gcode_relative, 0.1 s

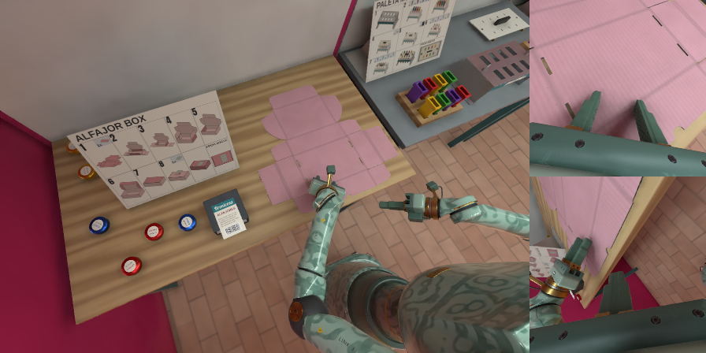R 356 -47 862, 49 59 -64, -40 -50 -77, 0. L 515 80 819, 48 -45 -75, -68 -73 0, 50. Base. Camera 334 426 1636, 32 -17 -93, -38 -92 3

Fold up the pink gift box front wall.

T1 G91 G1 X0.0 Y0.0 Z0.0 A0.0 B0.0 C0.0 S0.3
T2 G91 G1 X-11.2 Y8.4 Z0.0 A0.0 B0.0 C0.0 S50.1
